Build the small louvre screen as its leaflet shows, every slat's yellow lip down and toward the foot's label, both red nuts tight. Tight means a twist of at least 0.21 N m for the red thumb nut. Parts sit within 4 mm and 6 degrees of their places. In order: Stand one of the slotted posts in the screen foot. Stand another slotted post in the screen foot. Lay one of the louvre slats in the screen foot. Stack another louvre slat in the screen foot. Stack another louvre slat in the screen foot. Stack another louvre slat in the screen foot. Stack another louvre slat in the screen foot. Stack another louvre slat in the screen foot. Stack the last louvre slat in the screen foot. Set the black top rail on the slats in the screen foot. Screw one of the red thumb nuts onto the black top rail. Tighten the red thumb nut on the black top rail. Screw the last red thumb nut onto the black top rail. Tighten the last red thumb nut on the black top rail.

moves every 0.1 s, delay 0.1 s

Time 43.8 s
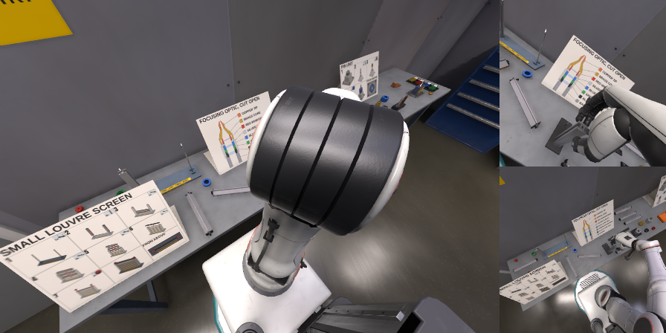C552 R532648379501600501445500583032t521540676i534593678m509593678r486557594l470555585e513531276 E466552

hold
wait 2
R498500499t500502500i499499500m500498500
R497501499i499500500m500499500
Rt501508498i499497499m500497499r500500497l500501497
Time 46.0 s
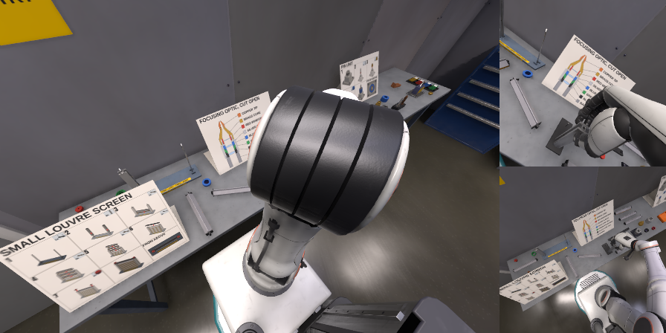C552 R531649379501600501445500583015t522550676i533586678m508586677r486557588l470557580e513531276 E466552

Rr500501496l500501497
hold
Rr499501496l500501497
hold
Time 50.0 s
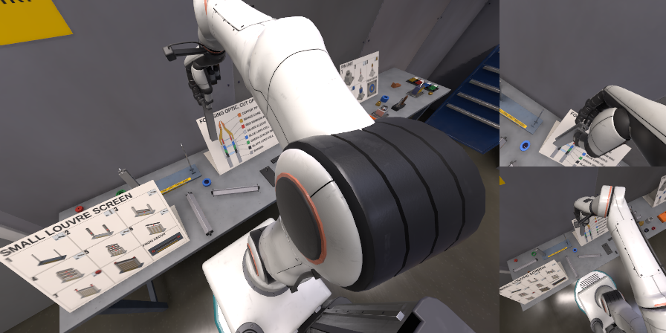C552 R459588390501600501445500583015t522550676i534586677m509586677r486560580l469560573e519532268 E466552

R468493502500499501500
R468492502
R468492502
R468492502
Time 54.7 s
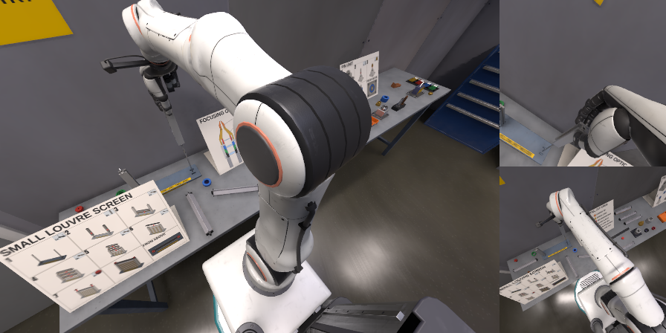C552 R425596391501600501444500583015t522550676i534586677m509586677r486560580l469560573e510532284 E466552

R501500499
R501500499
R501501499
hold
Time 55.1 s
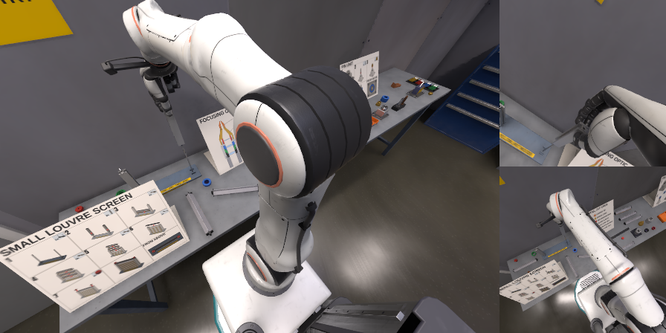C552 R425596391501600501444500583015t522550676i534586677m509586677r486560580l469560573e510532284 E466552

hold
hold
R501499500
R501501500t502517495r499501499
R501502500
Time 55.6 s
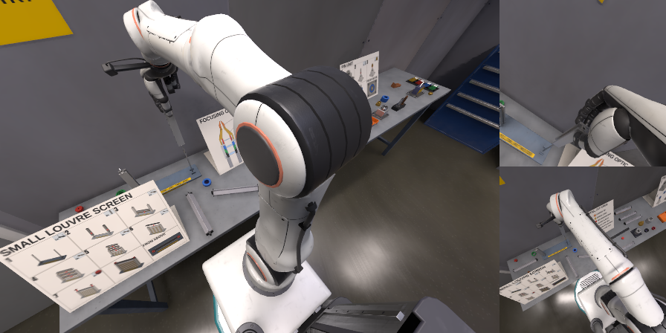C552 R425597391501600501444500583015t522550676i534586677m509586677r486560579l469560573e510532284 E466552

R501503500
R501504499
R501507499
R501508499
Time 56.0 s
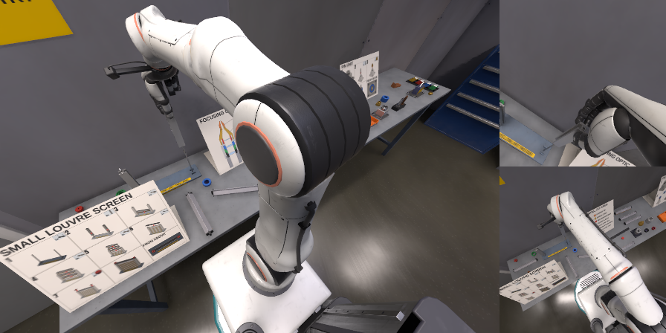C552 R424599391501600501444500583015t522550676i534586677m509586677r485561579l469560572e510532284 E466552

R501509500
R501509499
R501511499
R501512498
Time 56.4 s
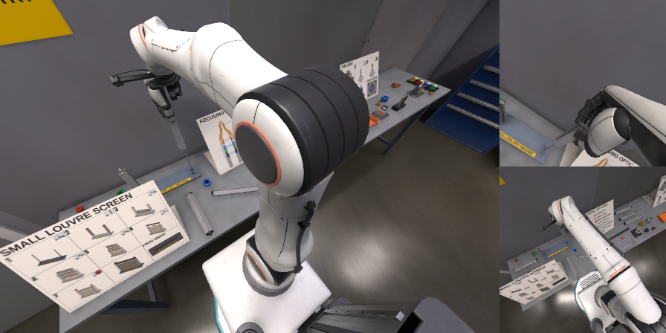C552 R424605391501600501444500583015t522550676i534586677m509586677r485561579l469560572e510532284 E466552

R501512499
R501511499
R500511500
R500512500
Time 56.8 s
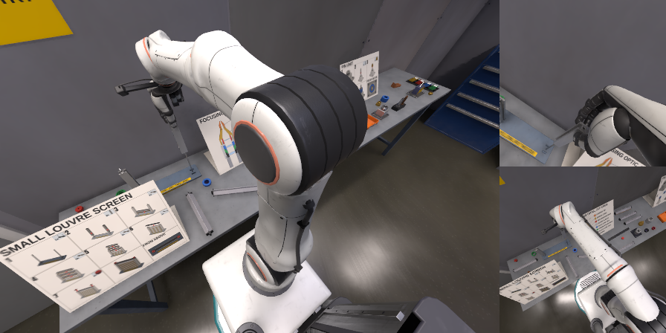C552 R424609391501600501444500583015t522550676i534586677m509586677r485561579l469560572e510532285 E466552

R500513500
R501512499
R501511499
R501511499
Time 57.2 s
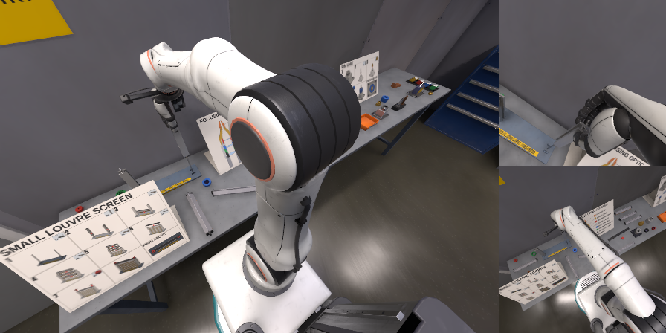C552 R424616391501600500444500583015t522550676i534586677m509586677r485561579l469560572e509532286 E466552

R501511499
R501511499
R501512499
R501512499
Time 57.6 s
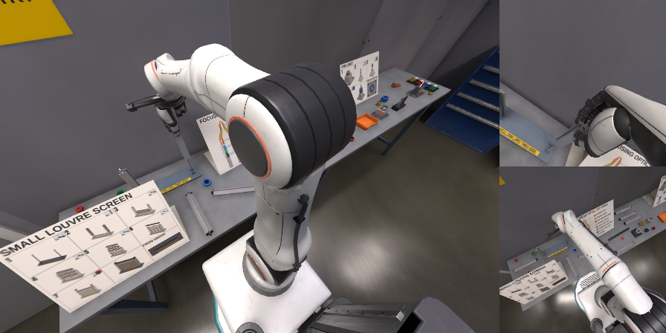C552 R424622391501600501444500583015t522550676i534586677m509586677r485561579l469560572e508532287 E466552

R502512500
R502513500
R502512500
R501511499
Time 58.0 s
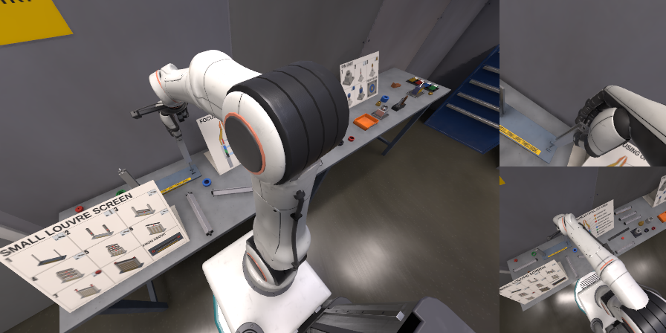C552 R424628391501600500444500583015t522550676i534586677m509586677r485561579l469560572e507532288 E466552

R501511499
R501511499
R501511500
R501511500
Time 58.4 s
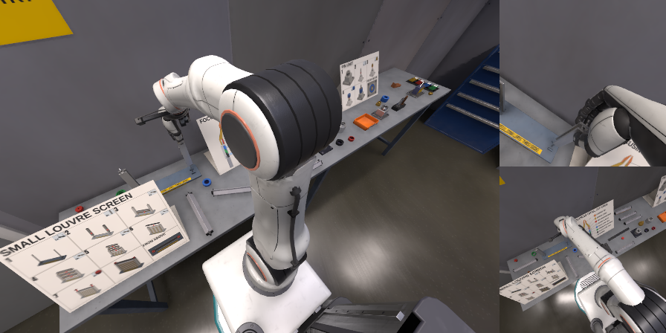C552 R424633392501600500444500583015t522550676i534586677m509586677r485561579l469560572e506533290 E466552

R501511500
R501511499
R501511498
R500511498
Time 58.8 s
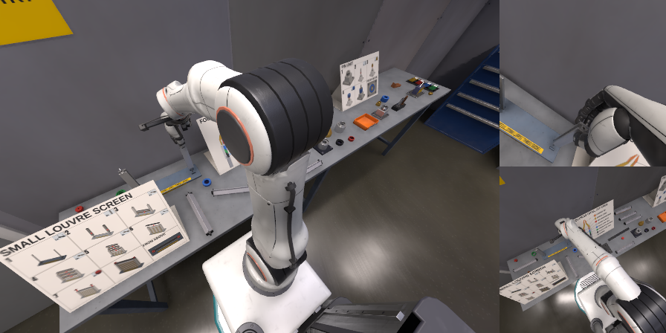C552 R424639391501600501444500583015t522550676i534586677m509586677r485561579l469560572e505533291 E466552

R500511499
R500509499
R500506499
R501504499
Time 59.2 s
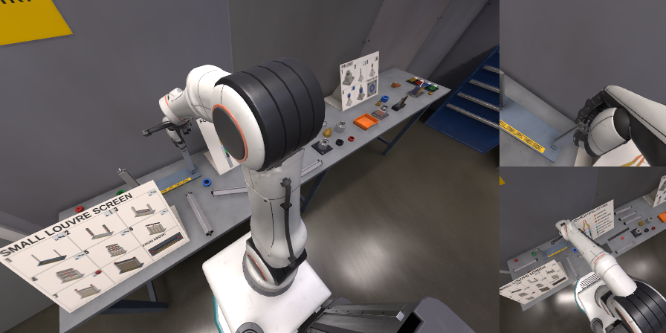C552 R424643391501600501444500583015t522550676i534586677m509586677r485561579l469560572e503533293 E466552

R501503498
R501502498
R501502498
hold
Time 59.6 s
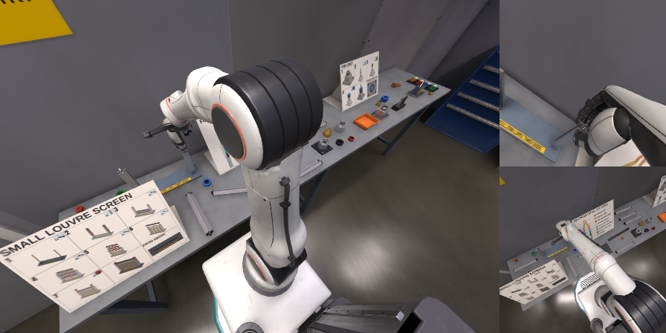C552 R424644391501600501444500583015t522550676i534586677m509586677r485561579l469560572e503533293 E466552

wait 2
R502500498
hold
R501501498
R501503499500501500500
R501504499
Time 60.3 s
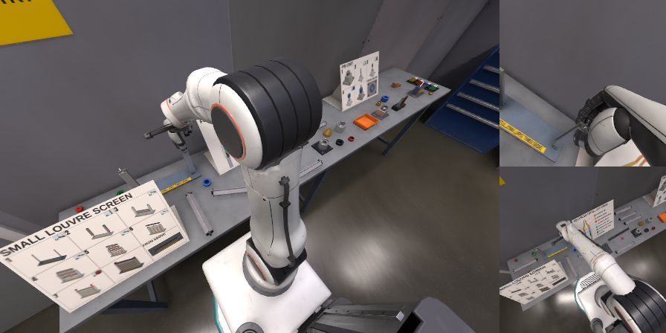C552 R424646391501600501445500583015t522550676i534586677m509586677r485561579l469560572e503534294 E466552

R501503498
R501501498
R501501499
R501502499
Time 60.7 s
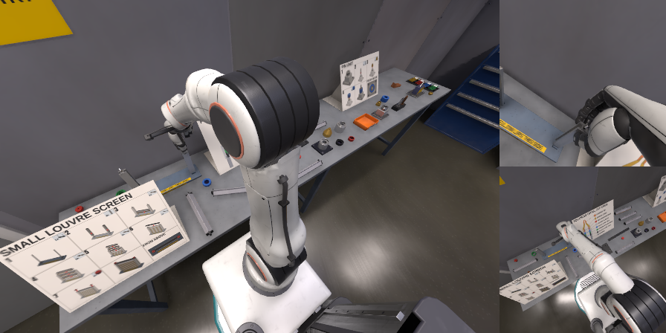C552 R424647391501600501445500583015t522550676i534586677m509586677r485561579l469560572e503534294 E466552

R501502499
R502501499
hold
hold
R501501499
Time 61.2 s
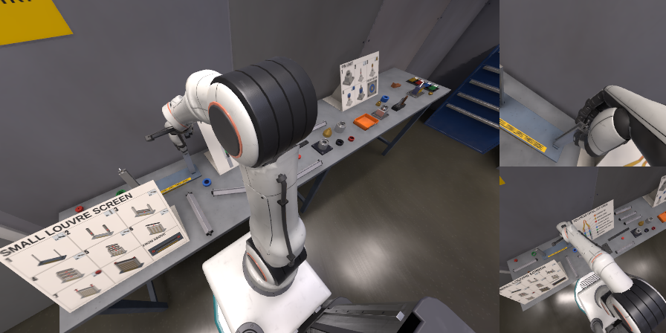C552 R424648392501600501445500583015t522550676i534586677m509586677r485561579l469560572e502534295 E466552

hold
R501502499
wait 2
R501501499t501509497i499496499m500495498
R501499499t500499500i500499500m500499500
Ri500501500m500501500
R501499499t500499500i500502500m500501500
Rt500498500i500502500m500502500
Rt500497500i500502500m500503500
Rt500497500i500503500m500504500
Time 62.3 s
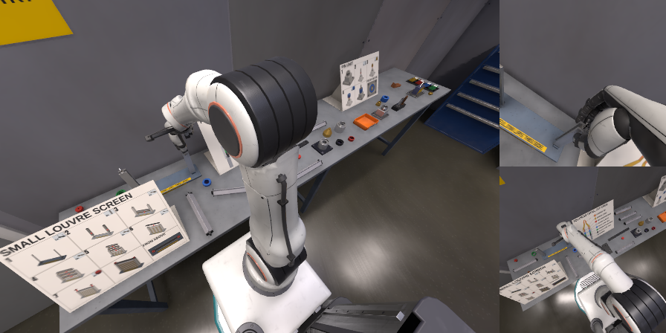C552 R424648391501600501445500583020t522547676i534589678m509589678r485561579l469560572e502534294 E466552

Rt500496500m500502500r500499502l500499502
R501498500t500496500i500501500l500500504
R501496500r500498508l501498505
R501493500m500501500r500498506l502497508
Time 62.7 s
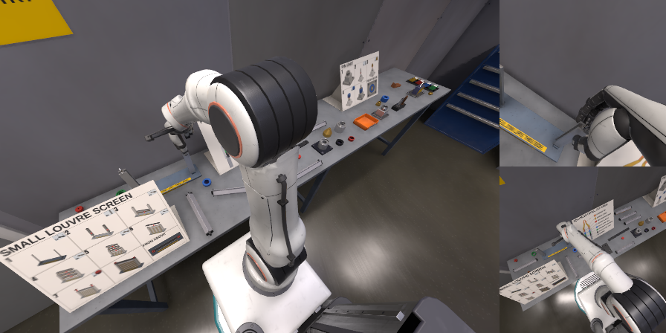C552 R424647391501600501445500584028t521542676i534591678m509591678r485559583l468559576e502534294 E466552

R501489499l502496505
R501484499i500501500r501498505l501498504
R501478499l500500503
R501473499r500500503l500500503
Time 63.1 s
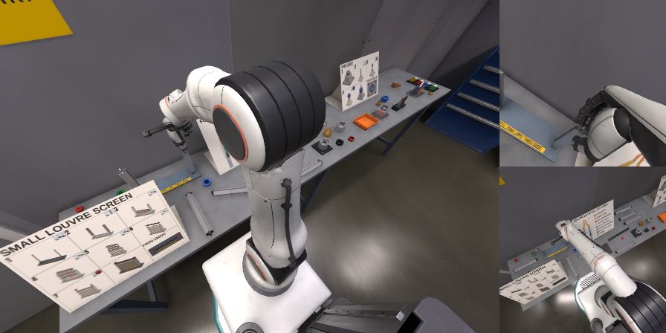C552 R424641391501600501445500584029t521542676i534592678m509592678r486556591l470555583e504533292 E466552

R501471497500499500500t500499500r499500502
R502473494499497500500r500501502
R505481488499493500500
R508489482500488500500
